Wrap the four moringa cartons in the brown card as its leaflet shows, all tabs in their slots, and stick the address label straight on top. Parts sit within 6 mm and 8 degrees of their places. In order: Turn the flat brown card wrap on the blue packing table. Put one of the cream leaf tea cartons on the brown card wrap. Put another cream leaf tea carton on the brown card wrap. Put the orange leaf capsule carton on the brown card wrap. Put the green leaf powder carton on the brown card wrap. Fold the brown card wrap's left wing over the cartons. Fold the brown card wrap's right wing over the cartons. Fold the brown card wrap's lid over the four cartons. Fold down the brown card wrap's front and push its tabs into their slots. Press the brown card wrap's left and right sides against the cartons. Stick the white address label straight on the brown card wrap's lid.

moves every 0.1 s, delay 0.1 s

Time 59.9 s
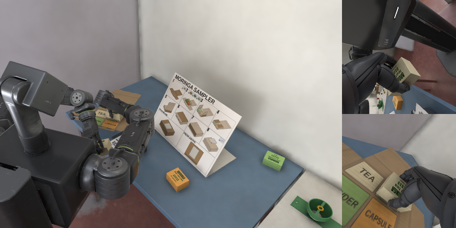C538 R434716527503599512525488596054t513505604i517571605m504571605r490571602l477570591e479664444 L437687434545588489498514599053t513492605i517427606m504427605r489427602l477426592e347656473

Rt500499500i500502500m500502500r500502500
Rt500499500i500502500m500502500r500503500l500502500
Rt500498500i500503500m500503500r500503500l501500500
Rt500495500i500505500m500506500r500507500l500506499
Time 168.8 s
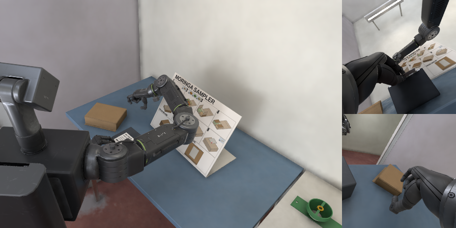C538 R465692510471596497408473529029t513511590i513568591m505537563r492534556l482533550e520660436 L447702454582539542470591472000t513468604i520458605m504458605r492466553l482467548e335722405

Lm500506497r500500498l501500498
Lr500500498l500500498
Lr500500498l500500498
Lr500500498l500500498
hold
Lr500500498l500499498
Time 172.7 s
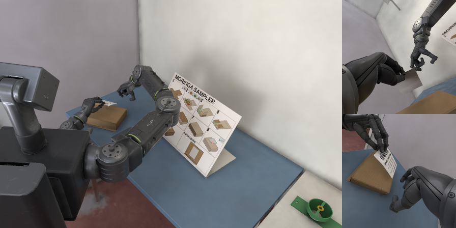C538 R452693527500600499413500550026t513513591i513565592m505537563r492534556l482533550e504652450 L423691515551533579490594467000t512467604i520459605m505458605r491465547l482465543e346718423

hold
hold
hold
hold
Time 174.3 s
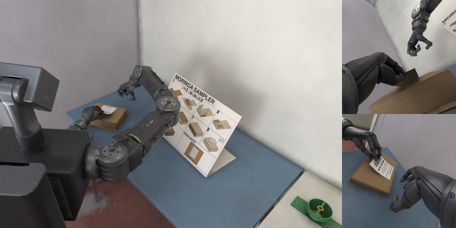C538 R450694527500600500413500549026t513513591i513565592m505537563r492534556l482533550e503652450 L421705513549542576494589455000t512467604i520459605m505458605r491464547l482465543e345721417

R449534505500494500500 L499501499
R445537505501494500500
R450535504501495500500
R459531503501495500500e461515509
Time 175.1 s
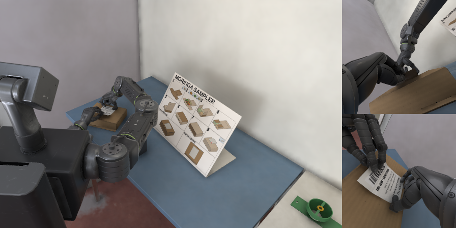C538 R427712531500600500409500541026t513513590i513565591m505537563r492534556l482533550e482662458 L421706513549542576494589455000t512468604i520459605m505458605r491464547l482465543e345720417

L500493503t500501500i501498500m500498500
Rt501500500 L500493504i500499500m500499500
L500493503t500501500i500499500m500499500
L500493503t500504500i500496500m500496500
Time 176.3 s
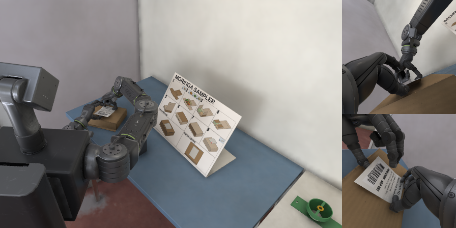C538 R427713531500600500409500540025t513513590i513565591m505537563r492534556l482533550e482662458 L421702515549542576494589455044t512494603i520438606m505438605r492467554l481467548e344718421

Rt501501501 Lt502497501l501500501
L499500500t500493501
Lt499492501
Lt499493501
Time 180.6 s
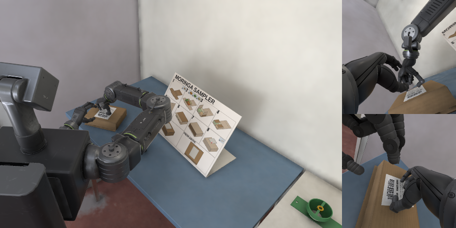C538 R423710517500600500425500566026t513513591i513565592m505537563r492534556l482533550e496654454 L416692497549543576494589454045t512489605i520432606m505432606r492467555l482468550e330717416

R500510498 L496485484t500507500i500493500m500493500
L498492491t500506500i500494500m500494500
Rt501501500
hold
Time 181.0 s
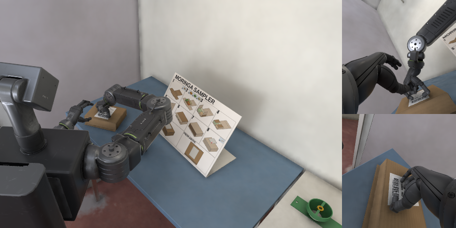C538 R422712516500600500426500567026t513513591i513565591m505537563r492534556l482533550e496654454 L414687492549542576494589455059t512496605i520425606m505425606r492467555l482468550e328716416

Lm500499500
R500501499 Lt500504500i500497500m500496500
R502489499 Lt500505500i500495500m500495500
R505475498t500497501i499504501 Lt500503500i500497500m500497500
R516459496t499491505i499509506 Lt500506500i500494500m500494500
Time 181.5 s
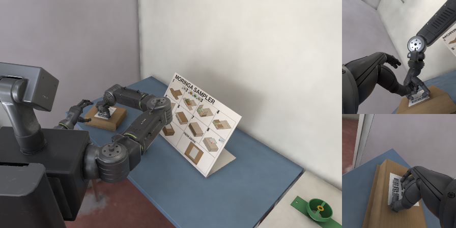C538 R423711516500600500426500567026t514513591i513566591m505537563r492534556l482533550e497653453 L414688492549543576494589454069t512501605i520420606m506420606r492467555l482468550e328716416

R527450494t499494504i499505503e522475489 Lt500503500i500496500m500496500
R536446492t499495503i500505503 Lt500508499i499493499m500491500e502502499
R538448492t500494506i501507507 Li499495499
R528463493t500490510i500513510
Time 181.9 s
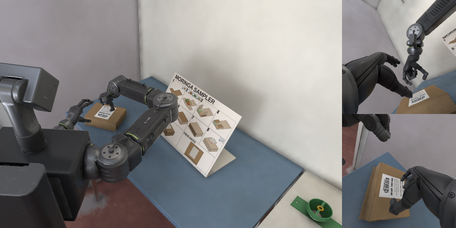C538 R432695514500600500426499567037t513506595i512573596m505537563r492534556l482533550e506645448 L414687492549542576494589455081t512508604i520413605m506413606r492467555l482468550e328716415

R515480496t501486507i500513506
Rt502489503
Rt500494500
Rt499497500i501501500
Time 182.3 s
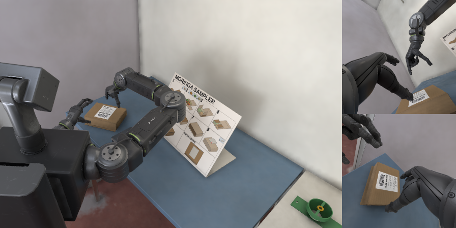C538 R437688513499600500426500567059t514491604i512588604m505537563r492534556l482533550e508643446 L414687492549543576494589455081t512510603i520411604m506410606r492467555l482468550e328716415

hold
hold
L500499499
L500498498
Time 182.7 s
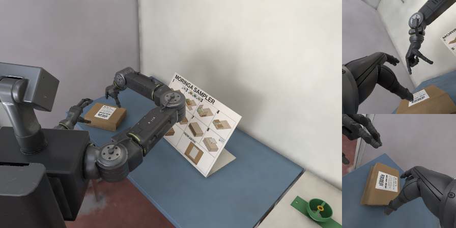C538 R437688513500600500426500567061t513489603i513589604m505537563r492534556l482533550e508643446 L415687492549542576494589455081t512510603i520411604m506410606r492467555l482468550e328716415

hold
hold
hold
hold
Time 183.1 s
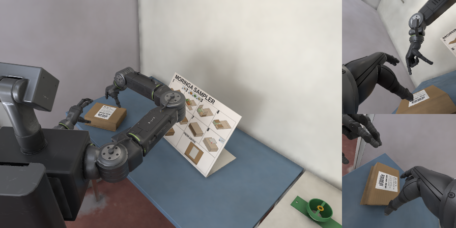C538 R437688513500600500426500567061t513489603i513589604m505537563r492534556l482533550e508643446 L415687492549543576494589455081t512510603i520411604m506410606r492467555l482468550e328716415

hold
hold
hold
hold
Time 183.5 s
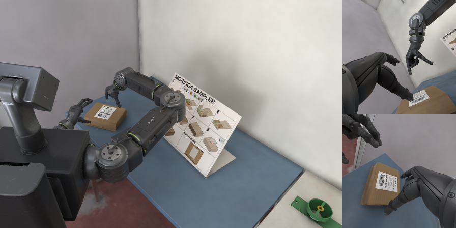C538 R437688513500600500426500567061t513489603i513589604m505537563r492534556l482533550e508643446 L415687492549542576494589455081t512510603i520411604m506410606r492467555l482468550e328716415

hold
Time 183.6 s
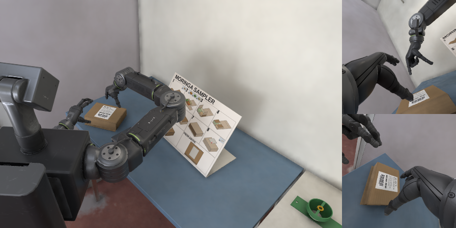C538 R437688513500600500426500567061t513489603i513589604m505537563r492534556l482533550e508643446 L415687492549542576494589455081t512510603i520411604m506410606r492467555l482468550e328716415

hold
hold
hold
hold
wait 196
done
